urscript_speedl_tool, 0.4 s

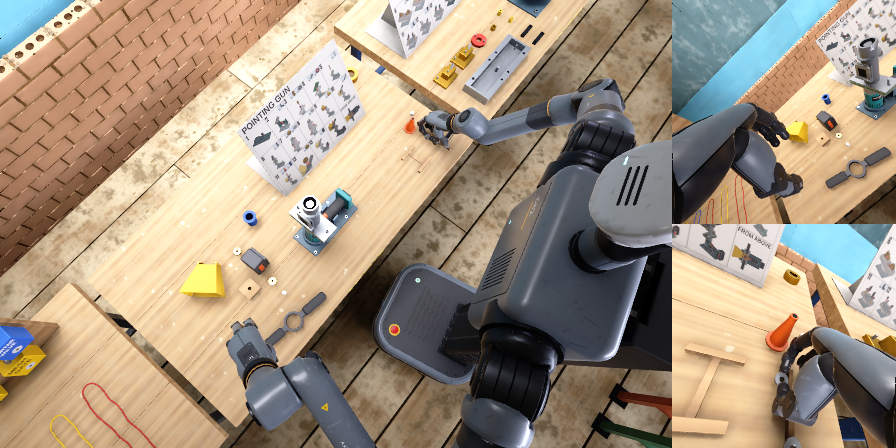R 321 1293 717, -10 99 -10, -53 3 85, 5, tips 17 29 108, 25 59 109, 6 43 66, -13 41 58. L -159 904 13, 0 100 0, 67 0 -74, 54, tips 17 -12 123, 27 -82 125, 6 -82 125, -13 -41 67. Base. Camera 1302, 0 96 29, 100 0 0

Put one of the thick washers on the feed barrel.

speedl(in_tool([0.006, -0.016, -0.065, 0.00, 0.00, 0.00]), a=5) # right
rq_move(255) # right
set_thumb([0.000, 0.000, 0.000]) # right
set_index([0.000, 0.000, 0.000]) # right
set_middle([0.000, 0.003, -0.005]) # right
set_ring([0.000, 0.003, -0.001]) # right
speedl(in_tool([0.000, 0.000, 0.000, 0.00, 0.00, 0.00]), a=5) # left
rq_move(112) # left
set_thumb([0.000, 0.000, 0.000]) # left
set_index([0.000, 0.000, 0.000]) # left
set_middle([0.000, 0.000, 0.000]) # left
set_ring([0.000, 0.000, 0.000]) # left
set_base([0.000, 0.000, 0.000])
